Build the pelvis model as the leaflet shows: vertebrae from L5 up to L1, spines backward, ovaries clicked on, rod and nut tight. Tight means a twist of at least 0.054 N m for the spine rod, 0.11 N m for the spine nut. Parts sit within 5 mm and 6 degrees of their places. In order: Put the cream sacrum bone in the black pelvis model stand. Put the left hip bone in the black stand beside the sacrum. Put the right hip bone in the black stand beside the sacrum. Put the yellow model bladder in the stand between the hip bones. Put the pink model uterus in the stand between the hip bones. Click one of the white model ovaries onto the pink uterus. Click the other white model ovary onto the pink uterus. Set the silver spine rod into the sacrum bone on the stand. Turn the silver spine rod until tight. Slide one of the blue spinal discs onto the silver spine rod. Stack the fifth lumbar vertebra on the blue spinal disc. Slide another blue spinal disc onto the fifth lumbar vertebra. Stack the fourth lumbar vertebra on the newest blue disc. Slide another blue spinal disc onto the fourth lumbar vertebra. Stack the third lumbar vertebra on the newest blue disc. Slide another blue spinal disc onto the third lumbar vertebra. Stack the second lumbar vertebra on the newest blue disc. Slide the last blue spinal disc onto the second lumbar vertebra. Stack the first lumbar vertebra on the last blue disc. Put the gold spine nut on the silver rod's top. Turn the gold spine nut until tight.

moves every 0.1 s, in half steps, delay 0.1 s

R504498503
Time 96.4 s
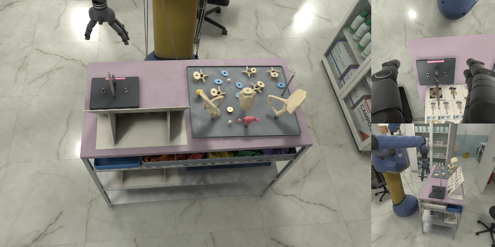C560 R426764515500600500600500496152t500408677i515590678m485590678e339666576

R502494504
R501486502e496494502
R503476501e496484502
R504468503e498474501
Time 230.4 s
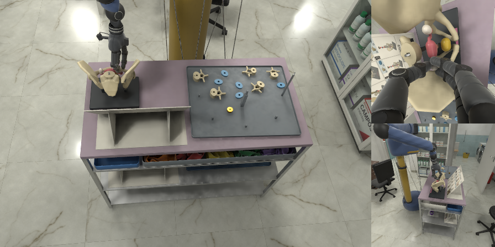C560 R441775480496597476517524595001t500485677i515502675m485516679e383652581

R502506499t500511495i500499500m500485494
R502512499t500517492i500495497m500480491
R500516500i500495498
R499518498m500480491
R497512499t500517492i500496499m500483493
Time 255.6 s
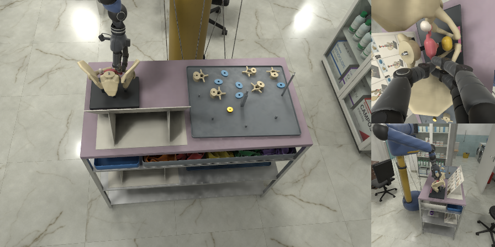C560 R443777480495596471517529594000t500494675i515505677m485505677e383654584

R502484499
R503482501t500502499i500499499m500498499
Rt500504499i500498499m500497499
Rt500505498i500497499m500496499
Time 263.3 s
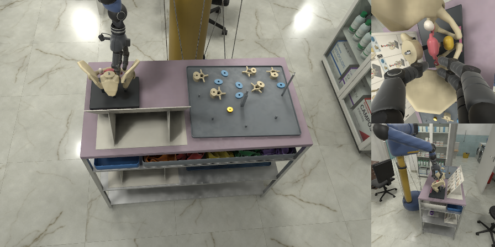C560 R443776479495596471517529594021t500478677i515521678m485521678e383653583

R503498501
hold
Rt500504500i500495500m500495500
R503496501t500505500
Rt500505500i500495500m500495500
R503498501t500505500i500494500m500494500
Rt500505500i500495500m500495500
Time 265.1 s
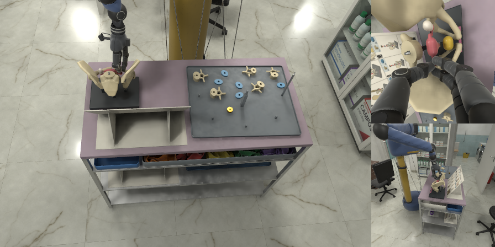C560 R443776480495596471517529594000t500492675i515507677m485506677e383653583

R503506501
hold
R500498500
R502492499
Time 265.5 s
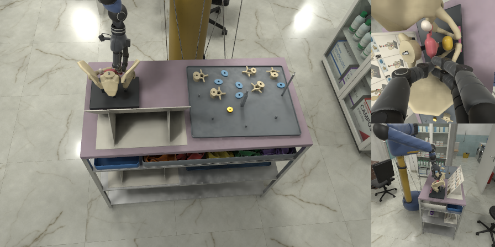C560 R443777480495596471517529594000t500492675i515505677m485506677e383653583

R502486499e500504504
R501486497
R502490499t500502499i500498499m500498499
Rt500503499
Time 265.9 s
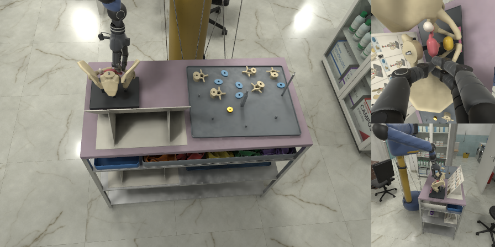C560 R442775479495596471517529594000t500492675i515506677m485506677e383653584

Ri500497499m500497499
Rt500504499i500497499
Rt500505498i500496498m500496499
R504494500i500495498m500495499
R504492500t500506497m500495498
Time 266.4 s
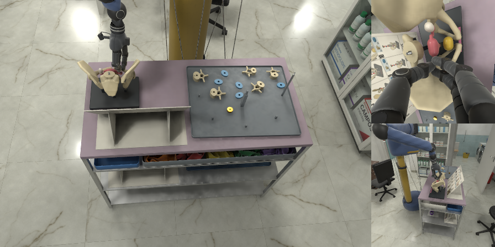C560 R442775480495596471517529594000t500493675i515505677m485506677e383653584

R503492501t500507497i500494498m500494498
R503494501t500508496m500494497
Rt500508496i500493497m500493497
Rt500509496i500493497m500493497
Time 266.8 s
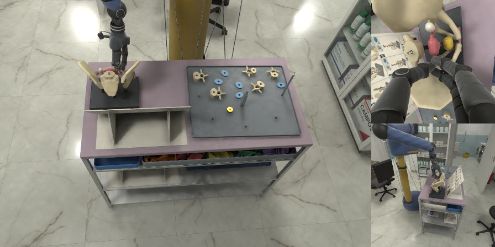C560 R442774480495596471517529594000t500494675i515504677m485504677e383652584

Rt500510496i500492497m500492497
hold
Rt500509496m500493497
R504498500t500506497i500495498m500495498
R506498499t500505498i500496498m500496498
R506498499
R506500499t500505498i500496498
R504502500t500504498i500497498m500496498
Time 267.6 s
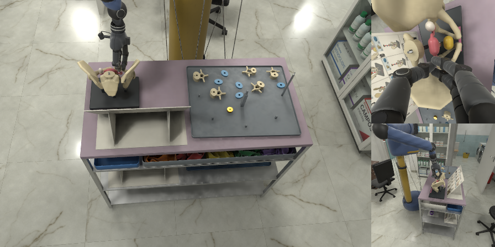C560 R443774479495596471517529594000t500493675i515505677m485505677e383653583

R502502499m500497499
R500502500m500496499
R500502500t500505498i500496499
Ri500496499
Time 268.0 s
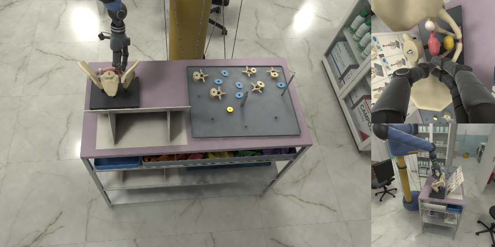C560 R443775479495596471517529594000t500493675i515505677m485505678e383653583

Rm500496498
Rt500504498i500498499m500497498
Rt500504499m500497499
Rt500504498i500498499
Rt500505498i500497499m500496498
Rt500504499i500498500m500497499
R503502501t500503499
R503504501i500499500m500498499
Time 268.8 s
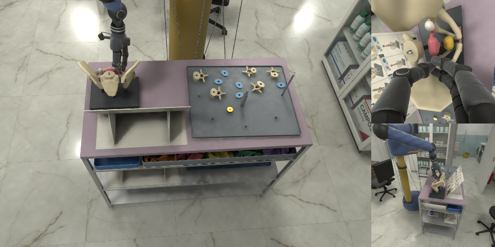C560 R443775479495596471517529594000t500493676i515504677m485505678e383653583

Rt500502499i500500501m500499499
R502504499
Rt500500499i500503501m500501500
R500504500t500494500i500509501m500507500
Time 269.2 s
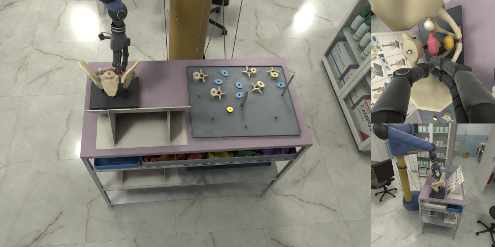C560 R443775479495596471517529594000t500492676i515503677m485505678e383653583

Rt500487501i500514502m500514501
Rt500486501i500515502m500514501
Ri500519503
Rt500496500i500519504
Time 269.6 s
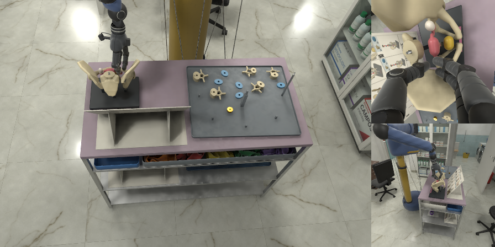C560 R443775479495596471517529594013t500480677i515513676m485518678e383653583

Ri500507501
Ri500499500
hold
hold
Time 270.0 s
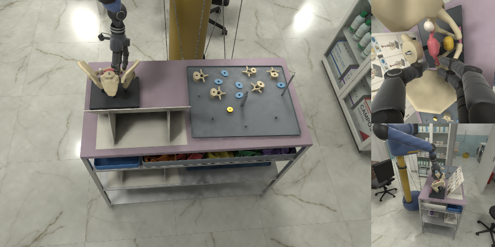C560 R443775479495596471517529594021t500478677i515522678m485521679e383653583

R503500501
Rt500501500m500498500
Rt500505500i500495500m500494500
hold
Rt500505500i500495500m500494499
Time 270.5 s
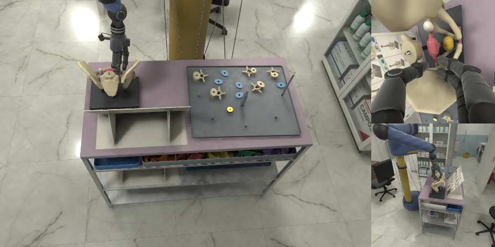C560 R442776479495596471517529594016t500480677i515519678m485517679e383653583

Rt500505500i500495500m500494499
Rt500505500i500495500m500494500
Rt500505500i500495500m500495500
Rt500505500i500495500m500495500
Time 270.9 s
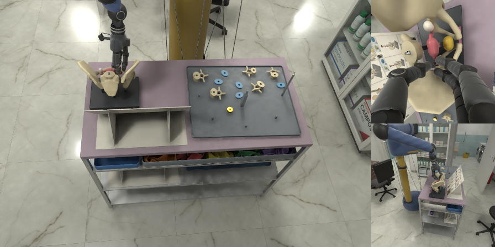C560 R442776479495596471517529594003t500486677i515513678m485511678e383653583

Rt500505500i500495500
Rt500501500i500499500m500499500
Rt500504499i500497499m500497499
Rt500505498i500496499m500496499
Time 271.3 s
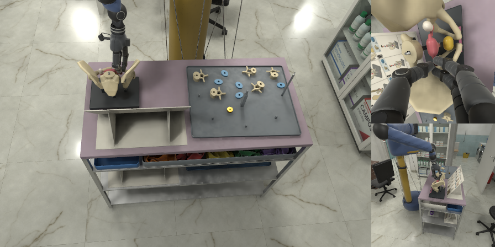C560 R442776479495596471517529594000t500490677i515509678m485507678e383653583

Ri500496499
Ri500497499
Rm500496499
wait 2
R503500501t500504498
R503502501
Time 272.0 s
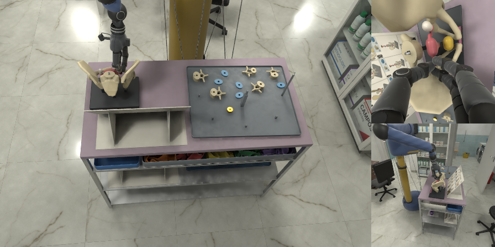C560 R442776479495596471517529594000t500493676i515507678m485505678e383653583

R502504499
R502504499i500498499
R502500499
R502494499e499508503
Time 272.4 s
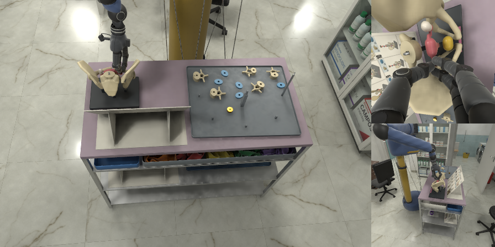C560 R443777480495596471517529594000t500493676i515506677m485505678e383653583

R502488499
R503484501
Rm500496498
Rt500503499m500498499
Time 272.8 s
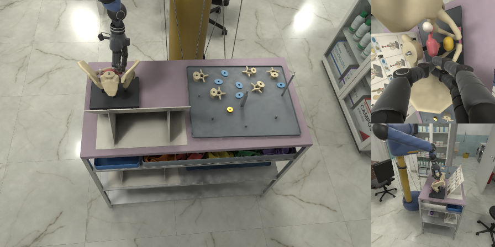C560 R442775480495596471517529594000t500493676i515507677m485505678e383653584

Rm500497498
Rt500504498i500497499
Rt500505498m500496498
Rt500506497i500496498
Rt500507497i500495498m500495498
Rt500507497m500494498
Rt500508496i500494498m500493497
hold
Ri500495498m500494497
Ri500495498
Rt500509496i500494497m500493497
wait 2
Ri500494498
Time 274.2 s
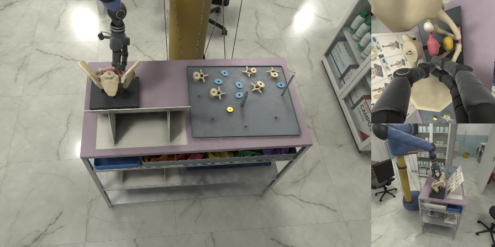C560 R442775480495596471517529594000t500494675i515505677m485505677e383653584

Rt500508496
hold
R502494499t500507497i500495498m500494498
R502492499
Ri500496498
R504494500t500506498m500496498
Rt500505498i500497499
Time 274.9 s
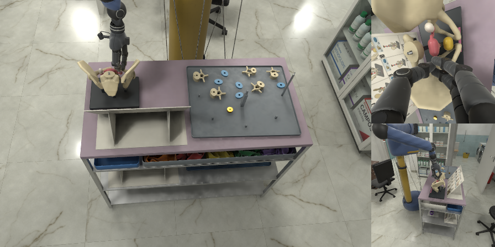C560 R442774480495596471517529594000t500494676i515505677m485505678e383652584

R503496501
Rt500504498i500497499m500497498
hold
Rt500505498m500496499
Rt500506497i500496498m500495498
hold
Rt500505498i500497499m500496498
Rt500506498i500496499m500495498
Ri500496498
Rt500504498i500497499m500497499
Rt500501499i500499499m500498499
Rt500502499
Rt500504498i500497499m500497498
Rt500506497i500495498m500495498
Rt500507497
Ri500495498
Rt500506497m500495498
Rt500505498i500496499m500496498
hold
Rt500504498
Rt500503499i500497499m500497499
R504498500i500498499m500498499
R505498502t500502499
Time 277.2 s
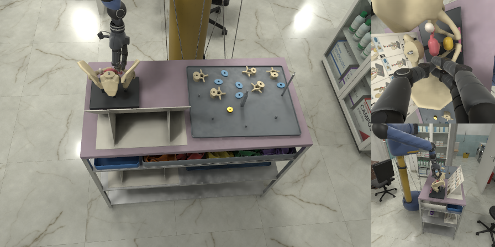C560 R442773480495596471517529594000t500494676i515506678m485506678e383652584

R507498501t500501499i500499499m500499499
R506498499
R506500499t500503499i500498499m500497499
R504502500t500505498i500496499m500496499
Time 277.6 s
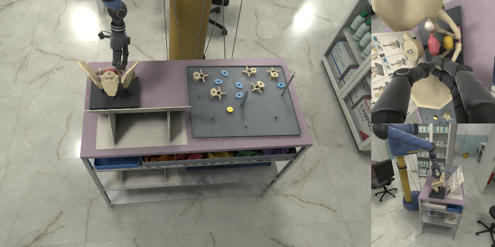C560 R443774480495596471517529594000t500493676i515506677m485506677e383652583

R504502500
R502502499t500503499i500498499m500498499
R502502499t500501499i500499499
R502502499m500499499
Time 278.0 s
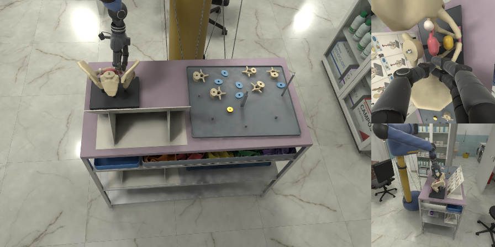C560 R443775479495596471517529594000t500494676i515506678m485506678e383652583

R502500499t500502499m500498499
Rt500504498i500497499m500497499
Rt500504499m500495499
hold
Ri500498499
hold
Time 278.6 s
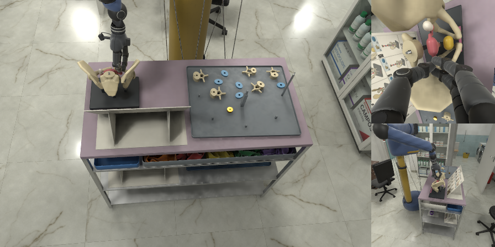C560 R443775479495596471517529594000t500494676i515506677m485505678e383653583

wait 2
R504500500
R503502501
Re500508500
Rt500499499i500502500m500501499
Rt500490500i500509501m500510500
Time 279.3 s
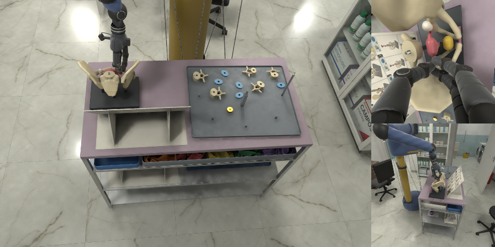C560 R443775480495596471517529594000t500494676i515506677m485505678e383653583

Rt500485501i500514501m500512500
Rt500486501i500513501m500514501
Ri500508500
hold
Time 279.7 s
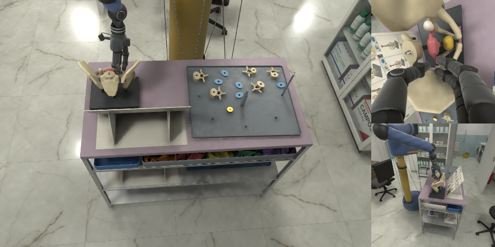C560 R443776479495596471517529594017t500479677i515519678m485517678e383653583

Rm500502500
hold
R503500501
hold
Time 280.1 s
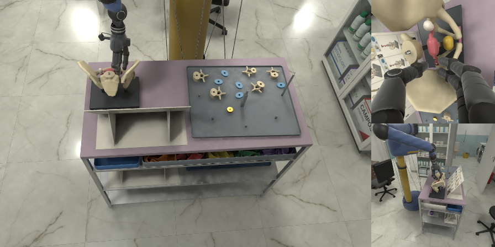C560 R443776479495596471517529594021t500478677i515521678m485521678e383653583

hold
Rt500504500i500496500m500495500
Rt500505500i500495500m500494500
Rt500505500i500495500m500494500
Rt500505500i500495500m500494500
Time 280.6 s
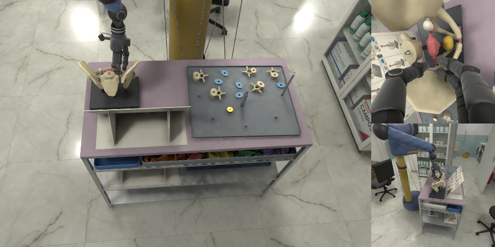C560 R443776479495596471517529594013t500481677i515517678m485516678e383653583

R503498501t500505500i500495500m500494500
Rt500505500i500495500m500494500
Rt500505500i500495500m500494500
Rt500505500i500495500
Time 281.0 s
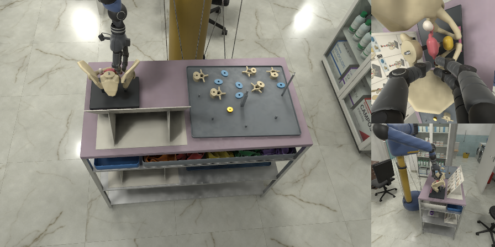C560 R443776480495596471517529594001t500487677i515512678m485510679e383653583

Rt500501500i500499500m500498499
Rt500504498i500497499m500496498
Rt500505498i500496498m500496498
hold
